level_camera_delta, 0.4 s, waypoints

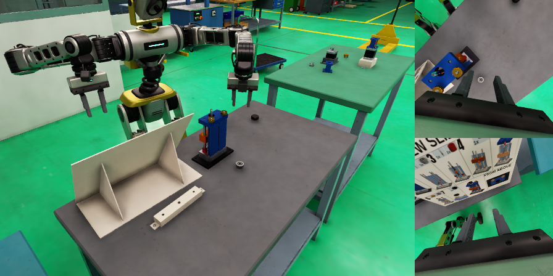R -368 410 792, 8 99 -11, -81 0 -59, 40. L 132 456 948, 2 99 16, 99 0 -13, 45. Base. Camera 703, 0 55 84, 100 0 0

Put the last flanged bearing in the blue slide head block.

R500500500 L524531500507429501500
